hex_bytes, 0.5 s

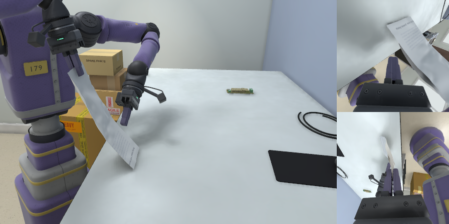R -220 176 650, 26 97 -3, -96 26 6, 2. L -130 356 745, -19 71 -68, -19 -70 -68, 0. Camera 1176, 0 40 92, 100 -1 0

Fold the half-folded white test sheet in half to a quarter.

80891F59C4FF7E97F7FF5800800800800800800FED
